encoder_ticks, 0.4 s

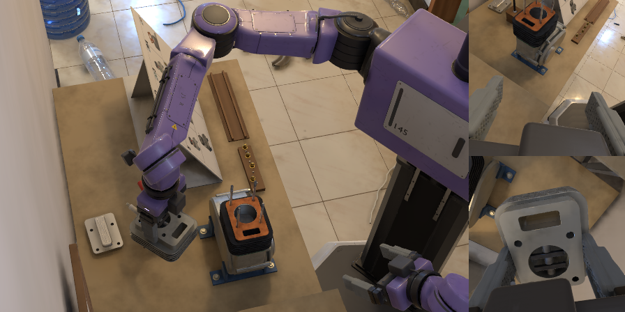R joints 100 51 80 83 62 108 78, 574 -308 322, -1 0 -100, 99 15 -1, 74. L joints 104 64 70 124 -29 -51 -50, 396 63 354, -10 -80 -59, -99 13 0, 94. Torso joints 834. Base. Camera 1100 268 1592, -47 -37 -80, -66 75 5
3182,2633,2958,2992,2753,3272,2937,74,3226,2781,2843,3459,1716,1464,1484,94,834,0,0,2048

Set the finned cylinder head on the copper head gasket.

3263,2683,2976,3113,2736,3380,3121,64,3227,2785,2842,3463,1714,1465,1484,94,834,0,0,2048
